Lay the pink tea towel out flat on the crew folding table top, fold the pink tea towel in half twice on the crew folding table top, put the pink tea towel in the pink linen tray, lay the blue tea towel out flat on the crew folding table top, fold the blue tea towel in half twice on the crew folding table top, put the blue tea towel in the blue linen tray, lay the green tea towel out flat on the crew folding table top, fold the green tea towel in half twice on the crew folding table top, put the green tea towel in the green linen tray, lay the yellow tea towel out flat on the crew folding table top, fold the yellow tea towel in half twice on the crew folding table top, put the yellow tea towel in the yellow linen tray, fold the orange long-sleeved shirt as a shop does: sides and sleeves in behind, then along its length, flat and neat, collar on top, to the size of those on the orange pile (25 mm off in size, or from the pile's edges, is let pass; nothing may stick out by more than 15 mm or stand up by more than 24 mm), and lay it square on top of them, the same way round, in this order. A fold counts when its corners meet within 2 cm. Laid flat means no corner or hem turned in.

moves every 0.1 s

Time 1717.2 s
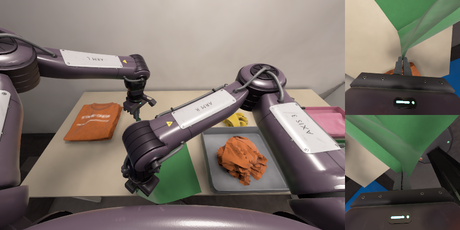C550 R467624276473596497579520443002e547545312 L451625354480598495451486414002e420525305 E500550

hold
R498501499 L497501500501500500500
hold
hold
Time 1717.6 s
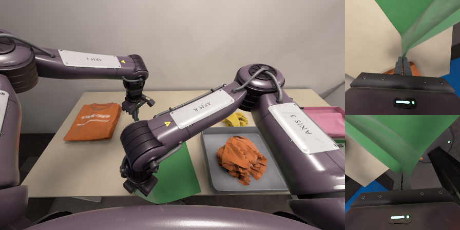C550 R466624276473596497580521443002e545545312 L450625354480598495451486414002e419525305 E500550

hold
L499500499
hold
hold
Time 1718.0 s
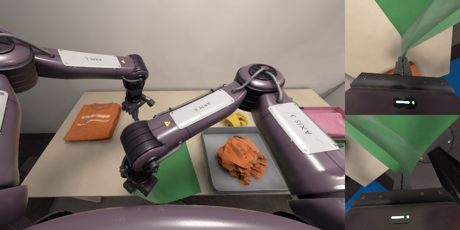C550 R466624276473596497580521443002e545545312 L450624354480598495451486414002e419525305 E500550

hold
hold
hold
R499501499500500500500
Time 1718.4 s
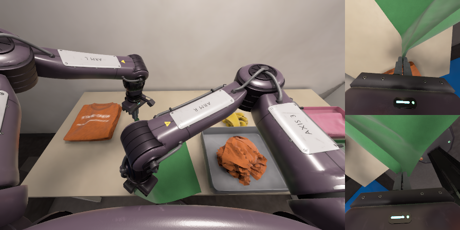C550 R466624276473596497579521443002e546545312 L450624354480598495451486414002e419525305 E500550

hold
hold
R500503498 L501502499
R504505498 L504504499
R510507498500500499500 L509508499
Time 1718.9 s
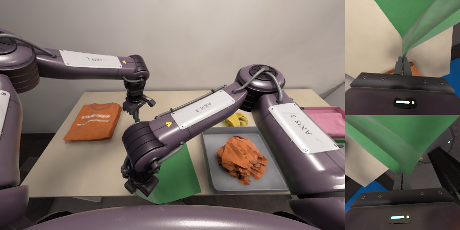C550 R467625276473596497579521443002e547546312 L451625354480598495451486414002e420525305 E500550

R515510498 L514510499500499500500
R518512498500500498500 L517511499
R519513497499500498500 L518512498501499500500
R518514497499500498500 L518513497
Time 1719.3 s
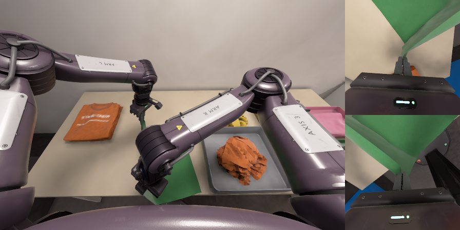C550 R475629276475597497580519442002e552548312 L458630353479598495452485413002e425529308 E500550

R517515497 L517514497501499500500
R517516498500501499500e527504499 L517515497501499500500
R517517498e528503498 L516516498
R516517498e529506497 L515516499501499500500
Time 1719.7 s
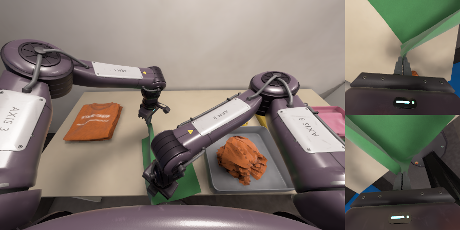C550 R483636275476597497579518442002e559551312 L466636353479598496453486413002e431533310 E500550

R516517497 L515516498
R516518496 L515517497
R515517496500501499500 L516517498502500499500
R515517497 L516518498
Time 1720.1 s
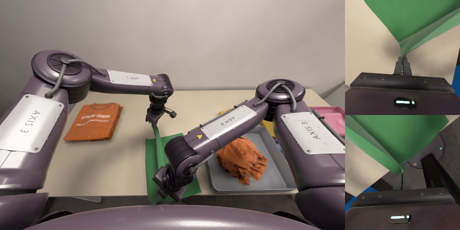C550 R490642275476597497579518441002e565555311 L473642352479598496453487413002e437539311 E500550

R515517498 L515517498
R517517498 L515517500501499499500
R517517498500500499500 L515517500502499498500
R516517499 L516517501502500498500
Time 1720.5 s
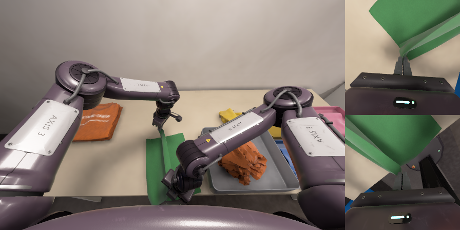C550 R498650274476597498579518441002e573559309 L481651352481598497454489412002e443545312 E500550

R515517500501500498500 L516517501502500498500
R516518501 L516517500502500498500
R517518500501500498500 L516517500502500497500
R518518500e528500487 L516517501502500497500
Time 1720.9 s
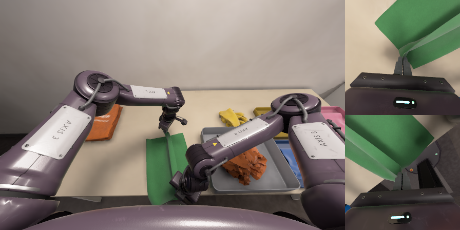C550 R506658275478598499579517441002e580563306 L489658353484599499453492412002e448551312 E500550

R518517501501500498500 L516517501502501497500e522519497
R517516502501499497500 L516516502502501496500e519521496
R517516502501499496500 L516515502502501495500e516520496
R516515502501498496500 L515514502502502495500e517517495
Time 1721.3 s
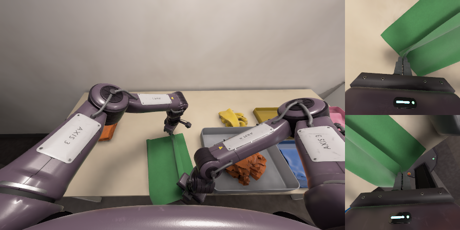C550 R514665276482598501580515441002e585564304 L497666354490599501451496413002e452559311 E500550

R514514502501498496500e522504488 L513513502502502496500e518513495
R511510501501499497500e522507486 L510509502502501497500
R507507500501499498500e520505488 L506507500502501498500
R502503500e515499491 L502502500
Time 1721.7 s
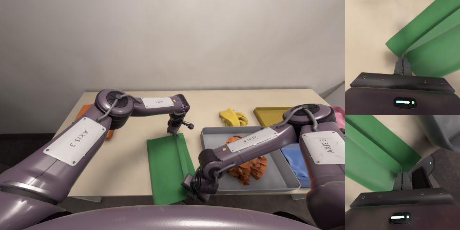C550 R519669277485599502581514443002e589567301 L502669355494600504449500414002e454562310 E500550

Re512497493
hold
R499501499
hold
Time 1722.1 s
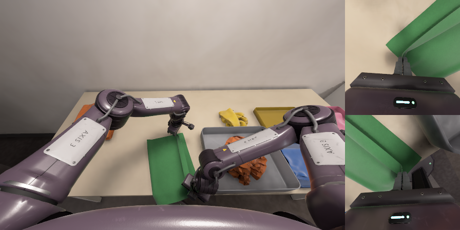C550 R519669277486599503581513443002e590567300 L502669355495600504449501414002e455562310 E500550

hold
hold
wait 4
R500501499499500499500 L499501499
R502501499499499498500 L500501499500499499500
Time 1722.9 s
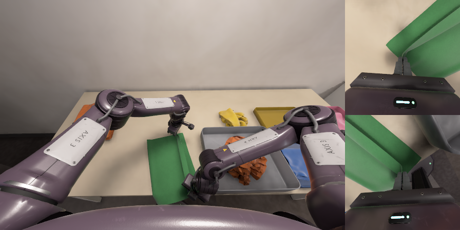C550 R519669277486599502581513443002e590567300 L502669355495600504449501414002e455563310 E500550

R505502500500499497500 L503502500500500498500
R508504501500499497500 L506502501501500498500
R510504501500498496500 L508503501501500498500
R511504501500498496500e516498490 L509504501501500497500
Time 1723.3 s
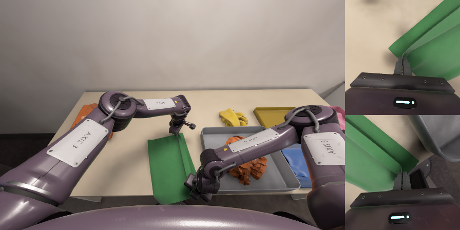C550 R523670278490599502583510445002e590567300 L506670356498600504449502414002e457564309 E500550

R510505500499498496500e517502488 L508505501501500497500
R509506500499499496500e515502489 L507505500500500498500
R508505501499499496500e512499492 L506504500500501498500
R507505501499499496500 L504504500501501498500e517511492
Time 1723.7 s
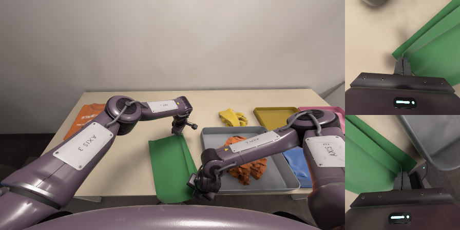C550 R527673279495600502584505446002e592569298 L510673356501600503448504414002e460566308 E500550

R506505501499499496500 L503505500e518511491
R505505500499499496500 L503505499500500499500e519508492
R504504499499499497500 L502503499e516505494
R501502499 L500501499501500499500e514503494
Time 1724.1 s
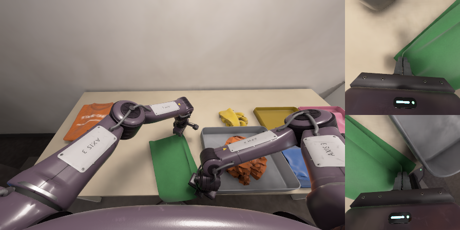C550 R530674279499600501585501447002e591570299 L512674357503600503448504415002e462570306 E500550

Le513502494
R499501499
hold
hold
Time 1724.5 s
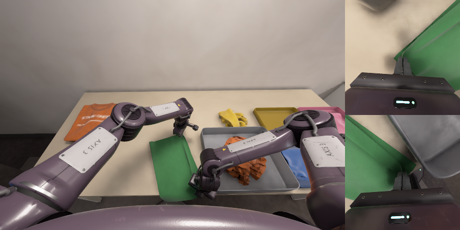C550 R531676279499600501585501447002e591570299 L512676357504600504448505415002e463571306 E500550

hold
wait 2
R496498499 L496497498
R493495498499500501500 L493494498500500501500
R488491499500500503500 L487489496500499503500
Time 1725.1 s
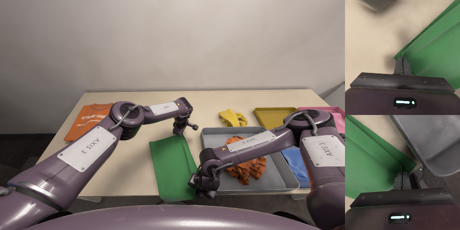C550 R529674279499600500585501447002e591570299 L511675357503600504447505415002e461570306 E500550

R484487499500500505500 L482484494499499505500
R481483499500500506500 L480482493499499505500
R480481499500500506500 L479482493499498505500
R480481498500500506500 L479481493499499506500
